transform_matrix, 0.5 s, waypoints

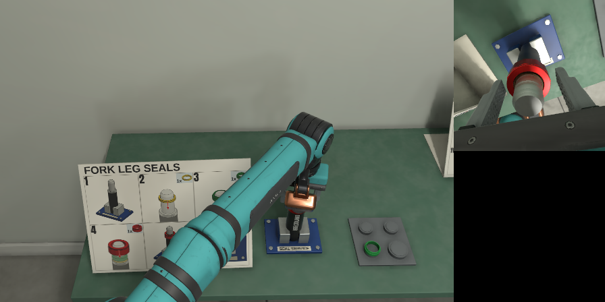R 531 437 170, 0 0 -100, 93 -38 0, 68. Base. Camera 245 -181 1041, 12 68 -72, 98 -19 -2
matrix: 0.380 0.925 -0.003 0.531 0.925 -0.380 0.003 0.437 0.002 -0.004 -1.000 0.170; gripper: 0.068
base: 0.000 0.000 0.000

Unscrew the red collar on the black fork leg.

matrix: 0.383 0.924 -0.004 0.531 0.924 -0.383 0.000 0.437 -0.002 -0.004 -1.000 0.166; gripper: 0.028
base: 0.000 0.000 -0.001
